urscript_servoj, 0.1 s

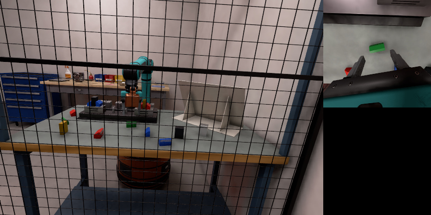R joints 14 6 92 0 82 -18, 703 -158 86, 0 0 -100, -7 100 0, 73. Base. Camera 1563 -170 346, -95 20 -25, 19 98 6
servoj([0.2415, 0.1086, 1.6055, 0.0026, 1.4243, -0.3088])
rq_move(86)
set_base([0.000, 0.000, 0.0000])

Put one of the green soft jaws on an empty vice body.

servoj([0.2410, 0.1090, 1.6166, 0.0025, 1.4127, -0.3091])
set_base([0.000, 0.000, -0.0001])
